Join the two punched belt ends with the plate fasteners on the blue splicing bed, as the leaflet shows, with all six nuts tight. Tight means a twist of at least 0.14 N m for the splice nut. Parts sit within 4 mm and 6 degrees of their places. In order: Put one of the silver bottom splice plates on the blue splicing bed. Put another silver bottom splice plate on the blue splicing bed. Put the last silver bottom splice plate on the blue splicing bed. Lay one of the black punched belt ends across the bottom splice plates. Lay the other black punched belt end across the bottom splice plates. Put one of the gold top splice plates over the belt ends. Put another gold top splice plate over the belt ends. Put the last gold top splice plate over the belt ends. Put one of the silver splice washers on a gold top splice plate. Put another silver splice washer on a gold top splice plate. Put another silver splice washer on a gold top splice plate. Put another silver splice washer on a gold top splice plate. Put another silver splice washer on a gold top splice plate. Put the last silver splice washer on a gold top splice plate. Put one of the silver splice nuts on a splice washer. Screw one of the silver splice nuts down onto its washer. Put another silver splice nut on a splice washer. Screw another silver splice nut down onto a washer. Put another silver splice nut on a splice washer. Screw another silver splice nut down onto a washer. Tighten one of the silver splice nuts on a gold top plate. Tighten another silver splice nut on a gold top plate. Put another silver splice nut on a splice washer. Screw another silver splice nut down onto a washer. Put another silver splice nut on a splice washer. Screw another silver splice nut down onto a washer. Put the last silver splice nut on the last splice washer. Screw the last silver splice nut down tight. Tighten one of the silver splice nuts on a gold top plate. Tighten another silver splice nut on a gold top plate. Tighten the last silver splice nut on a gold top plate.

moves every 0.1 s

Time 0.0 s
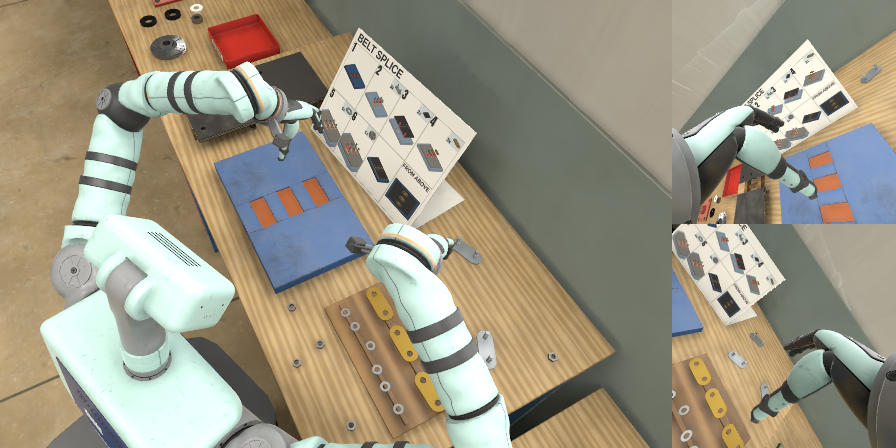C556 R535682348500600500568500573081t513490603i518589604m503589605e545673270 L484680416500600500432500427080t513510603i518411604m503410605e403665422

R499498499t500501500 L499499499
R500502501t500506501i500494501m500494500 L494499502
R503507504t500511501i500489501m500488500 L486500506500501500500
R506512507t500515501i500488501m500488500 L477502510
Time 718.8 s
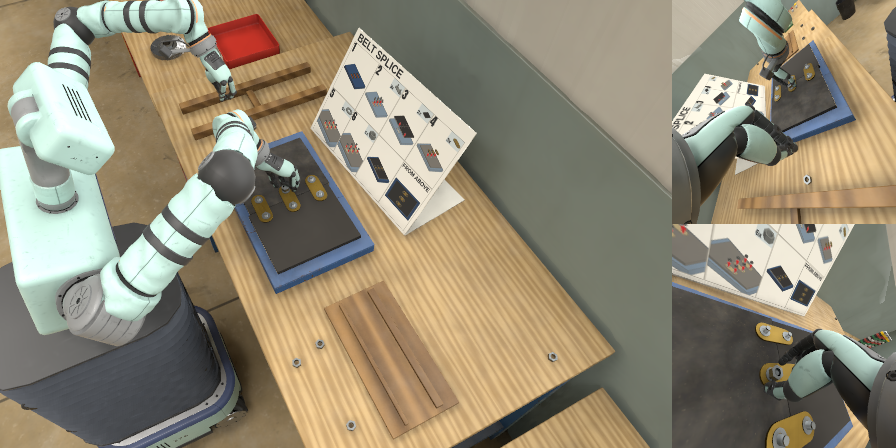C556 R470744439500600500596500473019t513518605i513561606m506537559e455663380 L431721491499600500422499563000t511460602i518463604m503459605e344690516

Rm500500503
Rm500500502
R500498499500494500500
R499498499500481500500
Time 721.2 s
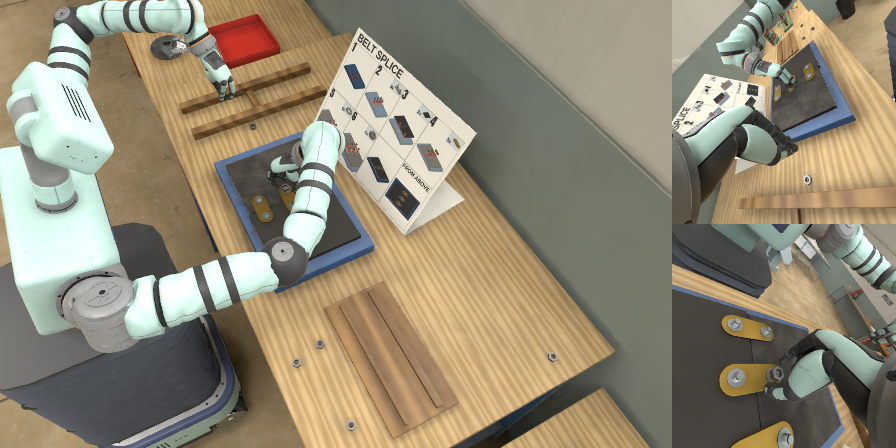C556 R470744438500600500405500530020t513517605i513562606m506537562e476704364 L431721490499600500422499563000t511460602i518463604m503459605e344689516

hold
hold
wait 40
Rt500504500i500496500
R499499499t500505500i500494500
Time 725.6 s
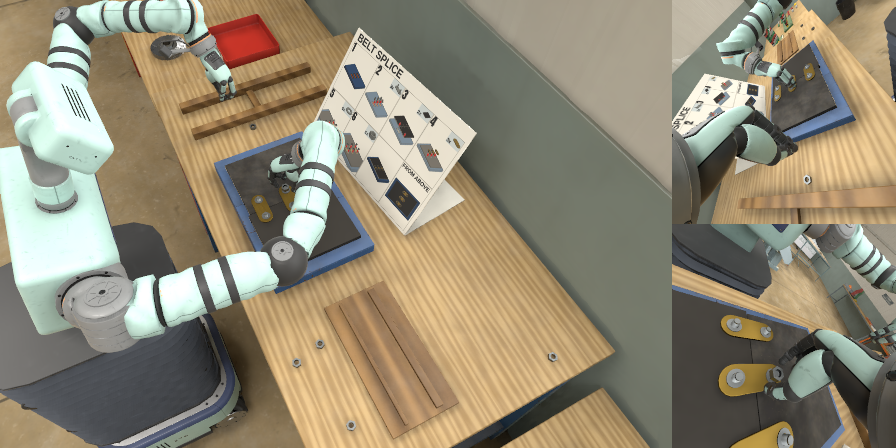C556 R470744438500600500405500530019t513518605i513561606m506537562e476704364 L431721491499600500422499563000t511460602i518463604m503459605e344689516

Rt500505500i500494500e498505504
R499498499t500505500i500494500
Rt500505500i500494500
Ri500494500
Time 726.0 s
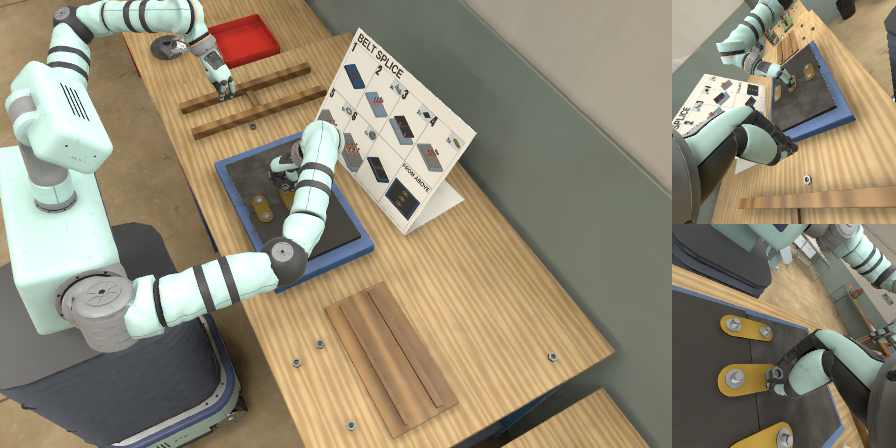C556 R470744439500600500405500530009t513524605i513553606m506537562e475705364 L431721491499600500422499563000t511460602i518463604m503459605e344689516

Rt499500500i500493500
Rt500503499i500496499
Rt500507498i501493497m500500499
R500499499t501512497i502490496m500500497
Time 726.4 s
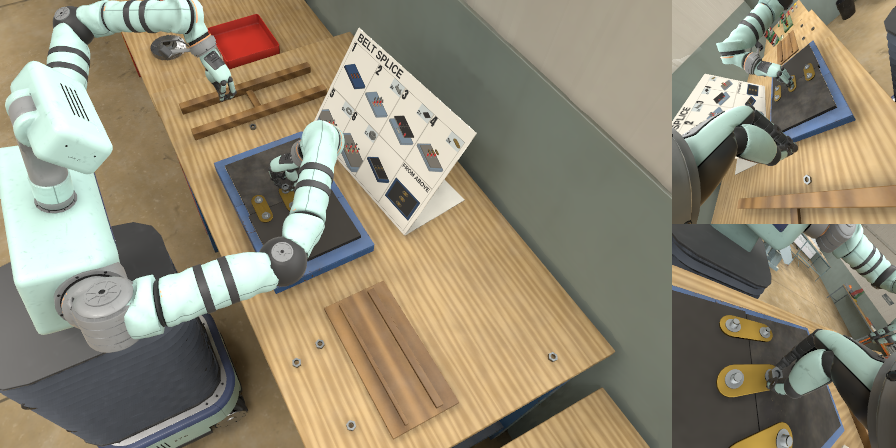C556 R470743439500600500405500530008t513524605i513551606m506537562e475705364 L431721491499600500422499563000t511460602i518463604m503459605e344689516

R500499499500503500500t501512497i502489496
R499499498500513500500m500500497e504507490
R499498498500525500500i502488496m500500497e507509479
R500498498500538500500e509504468
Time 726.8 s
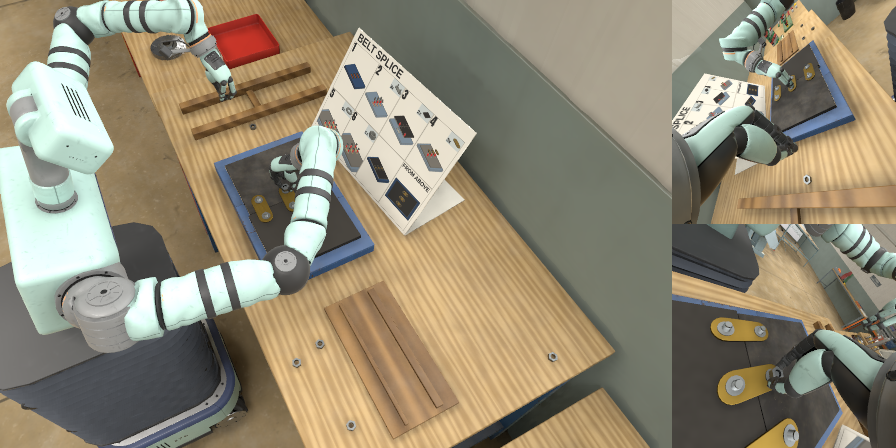C556 R470744439500600500410500544006t512525604i513550605m506537559e477707359 L431721491499600500422499563000t511460602i518463604m503459605e344689516

R500498498500547499500m500500497
R499498498501551499500
R499498498501551500500
R500499498501551501500t503511497i501489496m500500498
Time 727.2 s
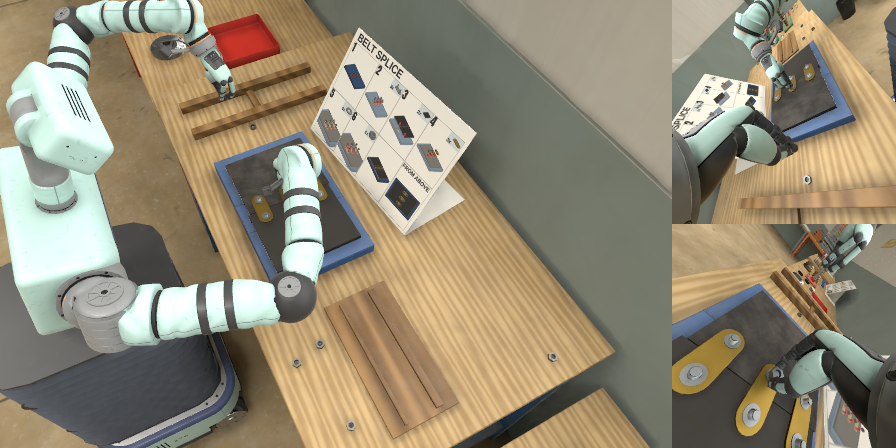C556 R470744439501600499470501595006t511526604i514551606m506537555e480702345 L431721491499600500422499563000t511460602i518463604m503459605e344689516

R499498499501551500500
R499498498501551500500
R499498498501551500500m500501498
R498498499500551499500
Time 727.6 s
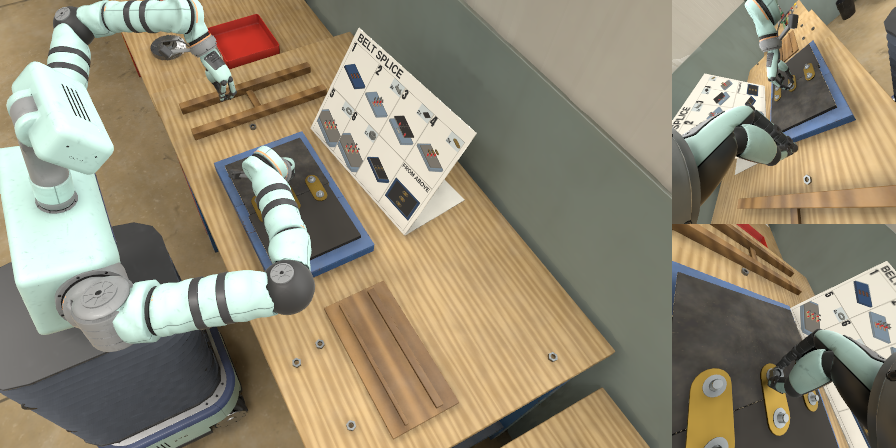C556 R470744439499600499536501593006t512526604i513551606m506537554e479690346 L431721491499600500422499563000t511460602i518463604m503459605e344689516

R498498499500552499500
R499498499500552499500
R499498499499551499500
R499498499499551499500e471469548
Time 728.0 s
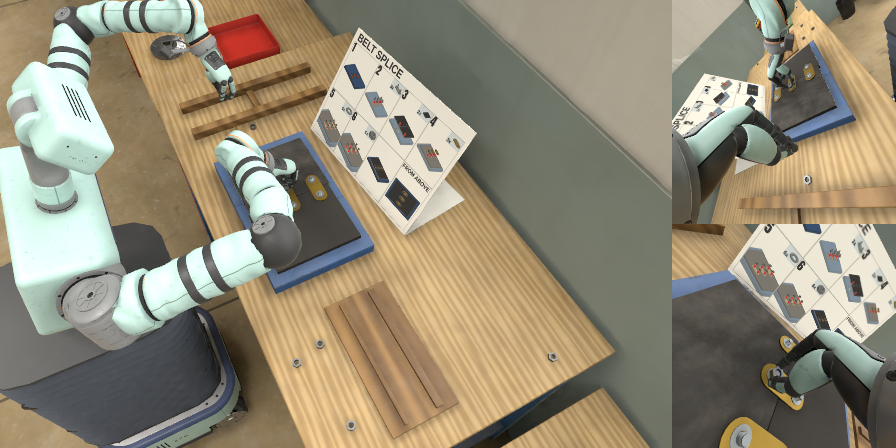C556 R470744439499600500595501531006t512526604i513551606m506538552e473679363 L431721491499600500422499563000t511460602i518463604m503459605e344689516

R499498499499549499500
R499498499499541499500
R499498499499530499500
R499498498499516499500
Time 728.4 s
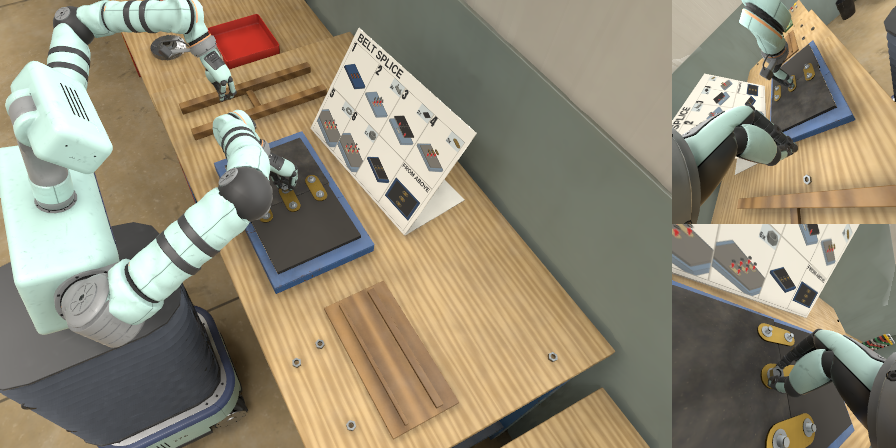C556 R470744439499600500596501471006t513527604i513551606m506538552e461670378 L431721491499600500422499563000t511460602i518463604m503459605e344689516

R499498498
hold
hold
hold
